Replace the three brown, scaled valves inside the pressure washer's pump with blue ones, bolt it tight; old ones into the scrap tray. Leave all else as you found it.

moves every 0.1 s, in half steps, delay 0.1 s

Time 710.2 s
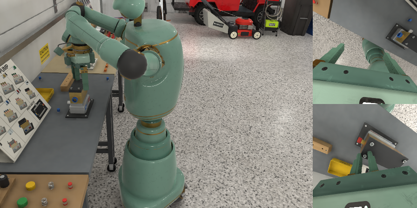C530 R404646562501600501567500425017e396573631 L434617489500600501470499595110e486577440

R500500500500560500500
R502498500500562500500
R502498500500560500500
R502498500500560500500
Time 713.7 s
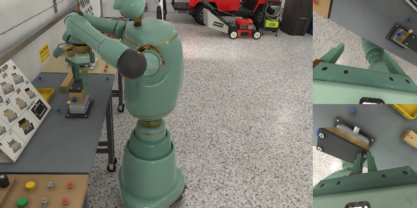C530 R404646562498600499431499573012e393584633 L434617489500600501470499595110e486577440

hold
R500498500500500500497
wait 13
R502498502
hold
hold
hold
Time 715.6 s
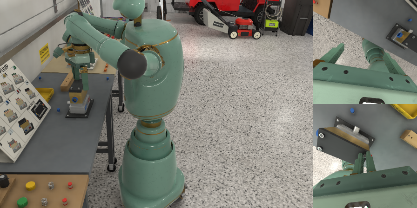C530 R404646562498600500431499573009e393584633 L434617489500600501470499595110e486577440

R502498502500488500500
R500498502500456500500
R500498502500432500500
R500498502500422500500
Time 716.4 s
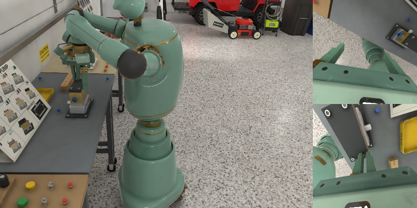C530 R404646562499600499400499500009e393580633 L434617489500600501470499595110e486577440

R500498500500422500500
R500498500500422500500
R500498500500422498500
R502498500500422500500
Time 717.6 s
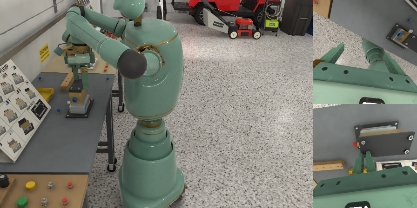C530 R404646562501600500523500403009e395575632 L434617489500600501470499595110e486577440

R502498500500422500500
R500498500500436500500
R500498500500466500500
hold
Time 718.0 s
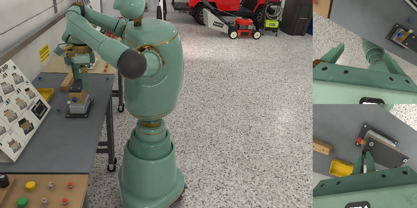C530 R404646562501600501568500426009e396573631 L434617489500600501470499595110e486577440

hold
R500500500500500500500
R500498500
hold
hold
R500496500
hold
R500500500
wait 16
R500500500500500500508
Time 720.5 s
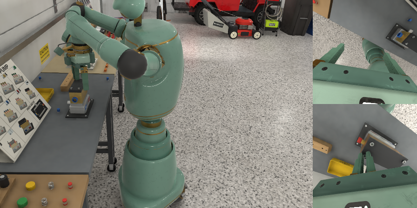C530 R404646562501600501569500428009e396573631 L434617489500600501470499595110e486577440

hold
hold
R502498502
hold
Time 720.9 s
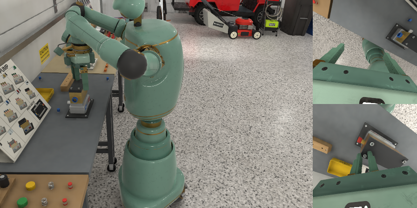C530 R404646562501600501569500428017e396573631 L434617489500600501470499595110e486577440

hold
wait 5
R500500500500500500495
hold
hold
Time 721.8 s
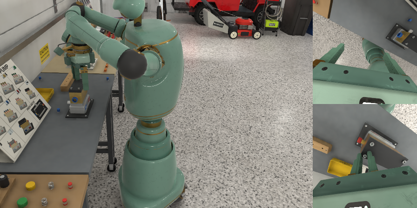C530 R404646562501600501569500427012e396573631 L434617489500600501470499595110e486577440

R502498500500500500497
hold
R500498502500500500497
hold
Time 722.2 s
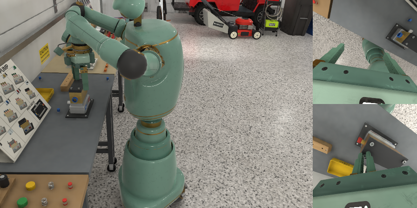C530 R404646562501600501569500428009e396573631 L434617489500600501470499595110e486577440

hold
hold
hold
hold
hold
R502498500
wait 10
R502498500500500500507
hold
hold
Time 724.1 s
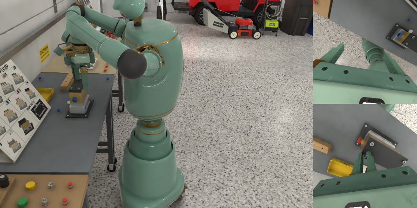C530 R404646562501600502569500428016e396573631 L434617489500600501470499595110e486577440

R500500502
hold
hold
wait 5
R500500500500508500500
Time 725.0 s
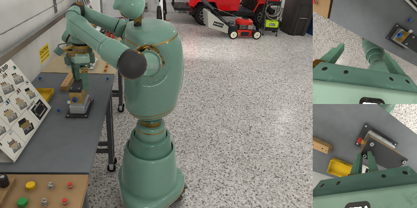C530 R404646562501600502569500427016e396573631 L434617489500600501470499595110e486577440

R500500500500530500500
R500498500500552500500
R500498500500560502500
R502500500500560502500
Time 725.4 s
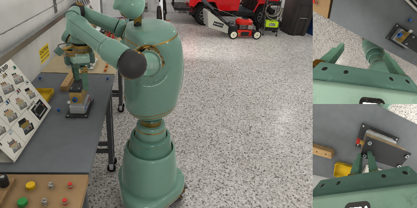C530 R404646562502600501552500414016e395574631 L434617489500600501470499595110e486577440

R502500500500560500500
R500498502500562500500
R500498502500560500500
R502500500500560500500
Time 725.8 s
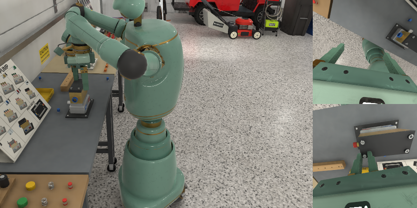C530 R404646562501600501507501400016e395575632 L434617489500600501470499595110e486577440

R502500500500560500500
R502500502500560502500
R500498502500560502500
R500498500500560500500
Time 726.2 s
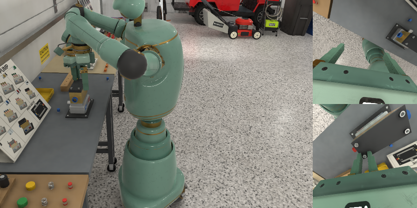C530 R404646562501600501462501407016e395576632 L434617489500600501470499595110e486577440

R502500500500560500500
R502500500500560500500
R500498502500562502500
R500498502500562502500
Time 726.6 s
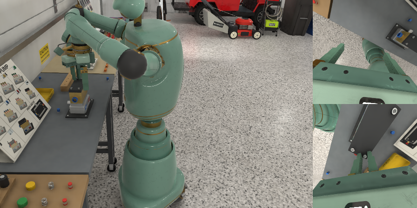C530 R404646562501600500425501434016e394578632 L434617489500600501470499595110e486577440

R500500500500560500500
R500500500500560500500
R500500500500560500500
R502500502500560502500
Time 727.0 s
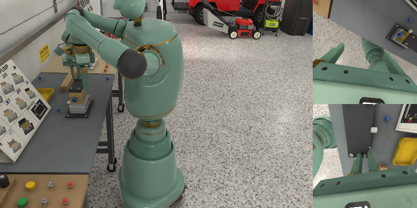C530 R404646562501600500403501475016e394579632 L434617489500600501470499595110e486577440

R502498502500560502500
R500498500500560500500
R500500500500560500500
R500500500500560502500
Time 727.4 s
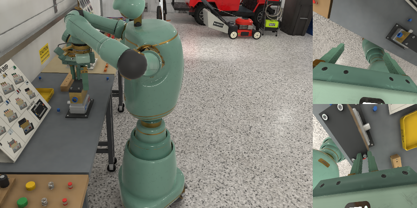C530 R404646562500600500402500521016e393581633 L434617489500600501470499595110e486577440

R502500500500560502500
R502500500500560500500
R500498500500552500500
R500498500500530500500
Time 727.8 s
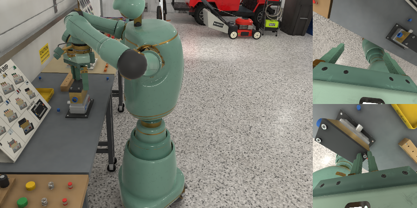C530 R404646562500600500422500563016e393583633 L434617489500600501470499595110e486577440

hold
hold
hold
hold
hold
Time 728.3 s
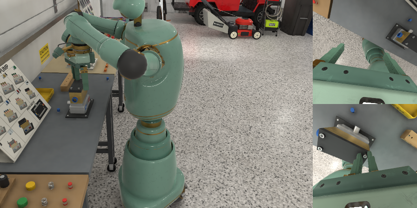C530 R404646562500600500431500572016e393583633 L434617489500600501470499595110e486577440

hold
R500500502500500500495
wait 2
R502498500500500500497
hold
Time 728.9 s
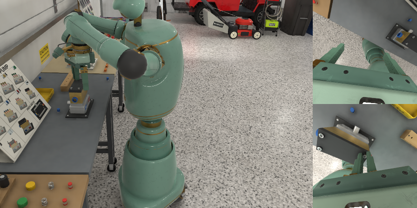C530 R404646562500600500431500572011e393583633 L434617489500600501470499595110e486577440

hold
hold
R500498500500500500497
R500498500500500500505
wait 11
R500498500498496502500
R500498500498484500500
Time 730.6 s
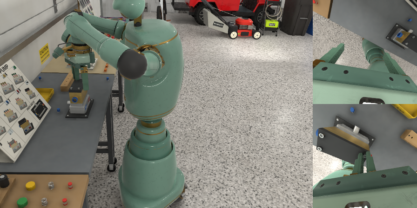C530 R404646562500600500431500572009e393583633 L434617489500600501470499595110e486577440

R500498500500474500500
R502498502500470500500
R502498502500470500500
R502498502500470500500
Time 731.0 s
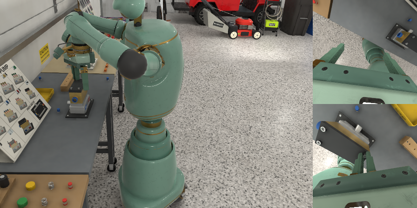C530 R404646562500600500420500560009e393583633 L434617489500600501470499595110e486577440

R500498502500470500500
R500498502500470500500
R500498500500470500500
R500498500500470500500
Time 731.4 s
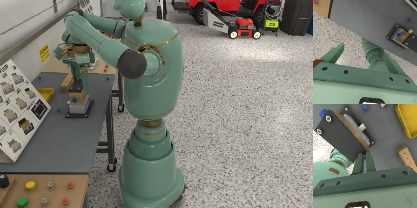C530 R404646562500600499408500540009e393582633 L434617488500600501470499595110e486577440

R500498500500470500500
R500498500500470500500
R502498502500470500500
R500498502500470500500
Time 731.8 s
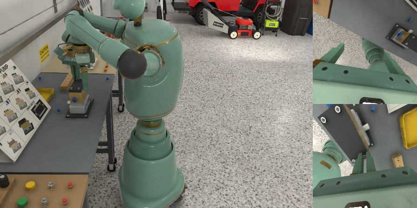C530 R404646562500600500402500518009e393581633 L434617489500600501470499595110e486577440

R500498502500470500500
R500498500500470500500
R500498500500470500500
R502498500500470500500
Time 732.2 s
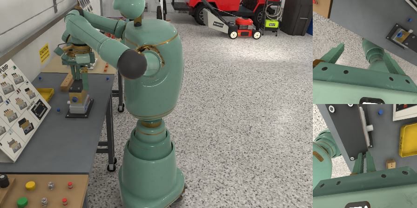C530 R404646562500600500400500494009e394580633 L434617489500600501470499595110e486577440

R502498500500474500500
R500498500500486500500
hold
hold
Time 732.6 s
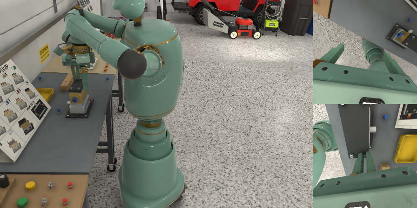C530 R404646562501600500403500477009e394579632 L434617489500600501470499595110e486577440

R500498500500500500500
R500498500500478500500
R502498500500448500500
R502498500500432500500
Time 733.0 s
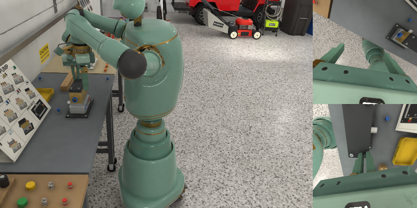C530 R404646562501600500406501465009e394579632 L434617489500600501470499595110e486577440

R502498502500428500500
R502498502500426498500
R502498502500426498500
R500498502500428500500
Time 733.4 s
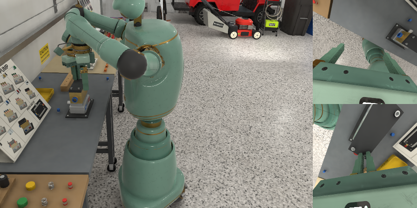C530 R404646562501600500439501421009e394577632 L434617489500600501470499595110e486577440

R500498502500428500500
R500498500500428500500
R502498500500428500500
R502498500500428500500
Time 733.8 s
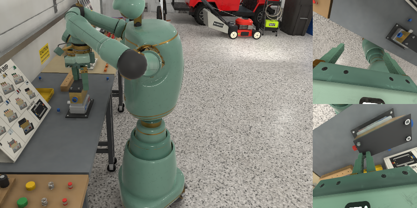C530 R404646562501600501490501400009e395575632 L434617489500600501470499595110e486577440

R500498500500426500500
R500498500500426498500
R500498500500428498500
R500498500500428500500
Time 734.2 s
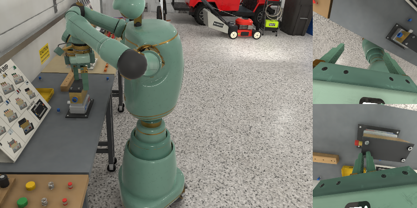C530 R404646562502600501545500411009e395574632 L434617489500600501470499595110e486577440

R500498500500450500500
R500498500500480500500
hold
hold
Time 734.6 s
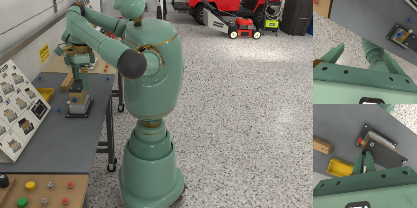C530 R404646562502600502569500428009e396573631 L434617489500600501470499595110e486577440

R500498500500500500500
hold
hold
R500496500
hold
R500500500
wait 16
R500500500500500500515
R500500500500500500507
R502500500500500500495
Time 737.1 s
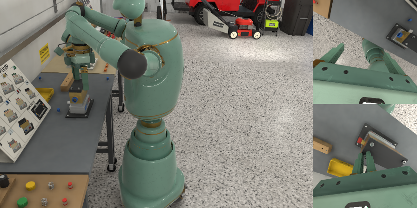C530 R404646562502600502569500428023e396573631 L434617489500600501470499595110e486577440

R502498502
hold
hold
R500500500
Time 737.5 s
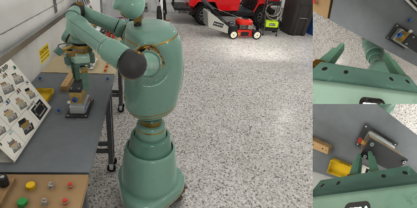C530 R404646562502600502569500428018e396573631 L434617489500600501470499595110e486577440

hold
R500500500500500500503
hold
R502498500500500500495
hold
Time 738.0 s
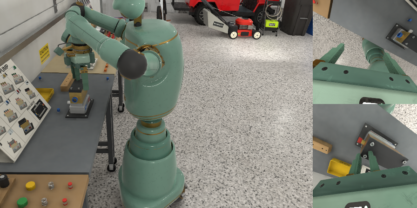C530 R404646562502600502569500428021e396573631 L434617489500600501470499595110e486577440

hold
R500500502
hold
hold
hold
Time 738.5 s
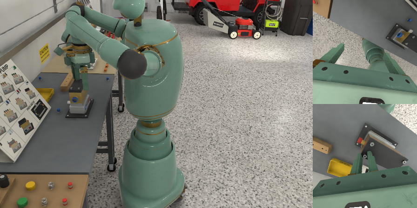C530 R404646562502600502569500428016e396573631 L434617489500600501470499595110e486577440

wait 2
R502498500500512500500
R502498500500536500500
R500500500500554500500
R500500500500560502500
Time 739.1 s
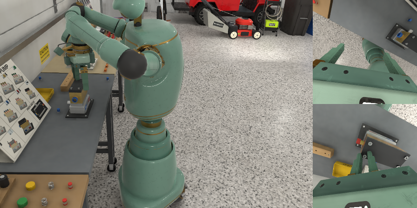C530 R404646562502600502555500416016e396574631 L434617489500600501470499595110e486577440

R500500500500560502500
R502498500500560500500
R502498502500560500500
R502500502500560500500
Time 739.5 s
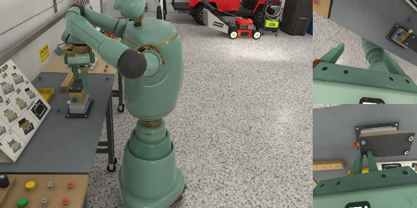C530 R404646562502600501511501401016e395575632 L434617489500600501470499595110e486577440

R502500500500560500500
R500500500500560500500
R500498500500562502500
R500498500500562502500
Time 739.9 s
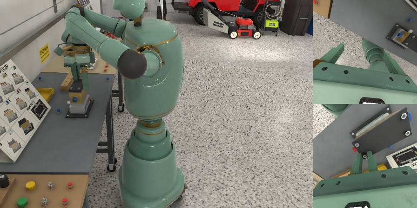C530 R404646562502600500466501406016e395576632 L434617489500600501470499595110e486577440

R500500502500560500500
R500500502500560500500
R500498500500560500500
R502498500500560502500
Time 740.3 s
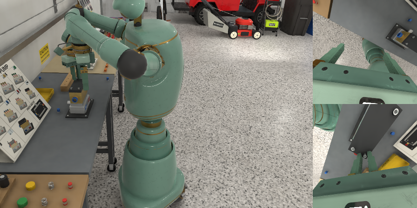C530 R404646562502600500427501432016e394577632 L434617489500600501470499595110e486577440

R502500502500560502500
R502500502500560500500
R500500500500560500500
R500500500500560502500
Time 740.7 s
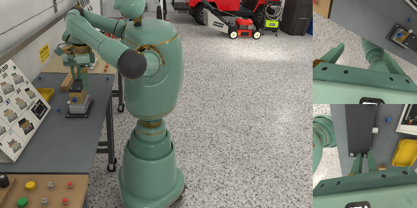C530 R404646562501600499404501472016e394579633 L434617489500600501470499595110e486577440

R500500500500560502500
R500498500500560500500
R500498500500560500500
R502500500500560500500
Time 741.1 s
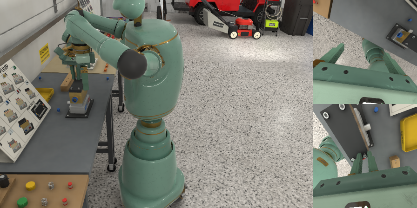C530 R404646562500600499402500517016e393580633 L434617489500600501470499595110e486577440

R502500500500562502500
R500500500500562502500
R500498500500560500500
R500498502500548500500
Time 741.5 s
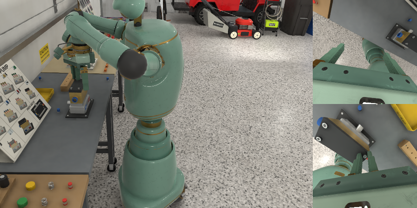C530 R404646562499600500420499560016e393582633 L434617489500600501470499595110e486577440

R500500502500524500500
hold
R502498500
hold
hold
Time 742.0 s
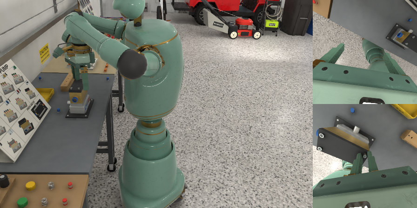C530 R404646562499600500431500573016e393583633 L434617489500600501470499595110e486577440

hold
hold
R502500500500500500495
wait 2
R500500502500500500497
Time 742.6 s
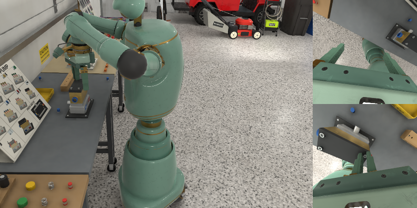C530 R404646562499600500431500572011e393583633 L434617489500600501470499595110e486577440

hold
hold
hold
R502500500500500500497
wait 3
R500498500
hold
hold
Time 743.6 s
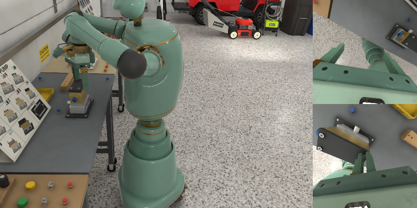C530 R404646562499600500431500572009e393583633 L434617489500600501470499595110e486577440

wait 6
R500498500500484500500
R500498500498454500500
R500498500498430500500
R502498500500422500500
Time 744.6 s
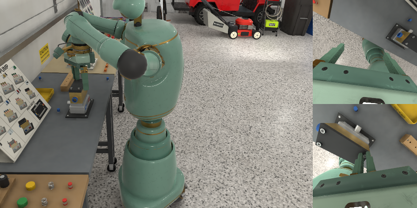C530 R404646562499600499420500560009e393583633 L434617489500600501470499595110e486576440

R502498500500422500500
R502498500500422500500
R502498502500422500500
R502498502500422500500
